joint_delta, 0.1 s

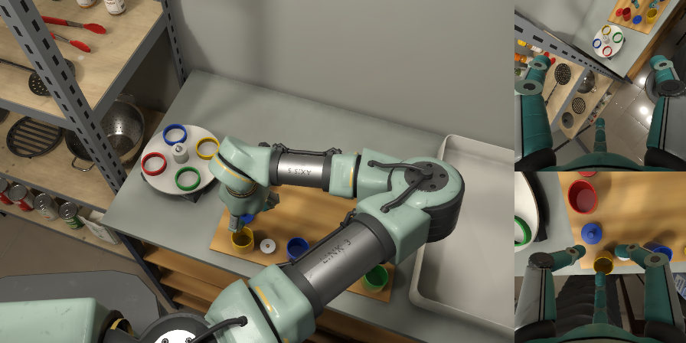R joints 91 63 -106 134 -138 92 14, 384 -285 953, 16 -2 -99, -84 -53 -12, 49, tips 0 -33 146, 29 16 146, -28 17 147. L joints 89 49 -37 140 -117 114 -89, 373 135 1263, 46 -51 -73, -80 -60 -8, 142, tips 0 82 147, 71 -41 147, -71 -41 147. Torso joints 429. Base. Camera -30 -308 1784, 52 0 -86, -5 -100 -3

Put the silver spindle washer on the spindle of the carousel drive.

R493569467484572479337499t500501500i500500500m500500499 L500500500500500500500500 B500500500
